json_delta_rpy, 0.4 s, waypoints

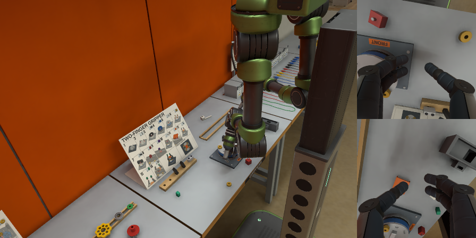R 362 -320 921, 0 0 -100, -86 -51 0, 27, tips 0 -23 146, 12 21 146, -12 22 146. L 270 44 889, 3 -5 -100, -7 100 -6, 28, tips 0 23 145, 12 -22 146, -12 -22 146. Base. Camera -292 983 1883, 57 -60 -56, -76 -64 -10

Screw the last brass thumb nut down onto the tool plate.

{"right": {"position": {"x": -0.1, "y": 0.1, "z": 0.1}, "grip": 0.21, "thumb": {"thumb_x": 0.0, "thumb_y": 0.7, "thumb_z": 0.0}, "index": {"index_x": 0.0, "index_y": -0.3, "index_z": 0.3}, "middle": {"middle_x": 0.0, "middle_y": -0.3, "middle_z": -0.1}}, "left": {"position": {"x": -11.0, "y": 35.6, "z": -16.2}, "rotation": {"roll": -3.3, "pitch": 1.6, "yaw": 54.2}, "thumb": {"thumb_x": 0.0, "thumb_y": 0.1, "thumb_z": 0.0}, "middle": {"middle_x": 0.0, "middle_y": 0.3, "middle_z": -0.1}}, "base": {"forward": 0.0, "left": 0.1, "turn_left": 0.0}}
